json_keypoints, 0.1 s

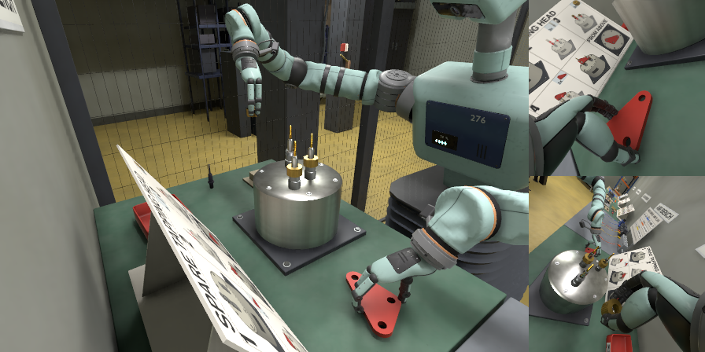R 566 -232 267, 0 0 -100, 35 94 0, 23, tips 13 20 104, 17 54 105, 3 57 105. L 527 160 17, -1 -3 -100, -94 34 0, 64, tips 13 -3 105, 18 -79 105, 3 -79 105. Base. Camera 848 386 429, -39 -81 -44, -89 45 -3
{"right": {"points": [565.9, -231.9, 387.2, 558.9, -251.9, 267.1, 573.8, -212.1, 267.2], "thumb": [12.6, 20.4, 104.4], "index": [17.2, 54.4, 105.4], "middle": [2.8, 56.6, 105.2]}, "left": {"points": [527.8, 163.0, 136.5, 487.6, 174.0, 16.5, 566.1, 145.3, 16.7], "thumb": [12.7, -2.9, 104.9], "index": [17.6, -78.9, 105.4], "middle": [3.3, -79.3, 105.3]}, "base": [0.0, 0.0, 0.000]}

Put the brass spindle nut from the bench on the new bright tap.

{"right": {"points": [547.3, -200.6, 398.2, 544.6, -214.4, 278.2, 550.5, -187.1, 278.2], "thumb": [14.0, 37.5, 99.7], "index": [17.2, 43.7, 102.1], "middle": [3.3, 51.4, 103.5]}, "left": {"points": [527.7, 163.4, 136.9, 494.7, 171.5, 16.9, 559.0, 148.0, 17.1], "thumb": [14.1, -35.9, 99.9], "index": [17.1, -57.2, 104.5], "middle": [3.5, -68.3, 104.6]}}
